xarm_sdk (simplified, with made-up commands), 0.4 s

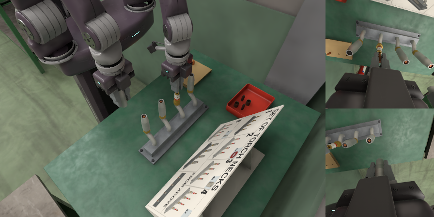R 337 -166 1101, 0 0 -100, 1 -100 0, 25. L 402 14 1047, 0 0 -100, -1 -100 0, 9. Base. Camera 714 -365 1581, -43 42 -80, 74 67 -5
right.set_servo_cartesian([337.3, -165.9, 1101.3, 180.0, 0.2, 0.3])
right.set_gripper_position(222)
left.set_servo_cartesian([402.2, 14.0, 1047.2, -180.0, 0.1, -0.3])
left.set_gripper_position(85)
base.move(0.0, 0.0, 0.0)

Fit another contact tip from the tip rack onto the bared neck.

right.set_servo_cartesian([337.5, -166.2, 1101.5, 179.9, 0.2, 0.3])
right.set_gripper_position(122)
left.set_servo_cartesian([402.2, 15.5, 1044.4, -180.0, 0.1, -0.3])
left.set_gripper_position(58)
base.move(0.0, -0.1, 0.0)
